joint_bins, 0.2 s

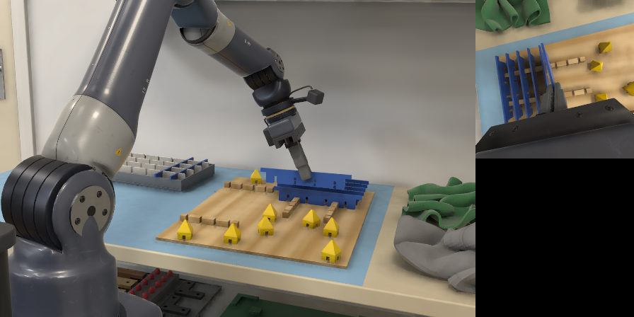R joints 14 39 73 -27 61 82, 558 -220 878, 4 -42 -91, -100 -9 0, 3. Torso joints 382. Base. Camera -534 -448 1171, 92 31 -23, 33 -94 2

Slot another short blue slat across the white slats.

119 124 134 128 121 119 0 128 128 128 128
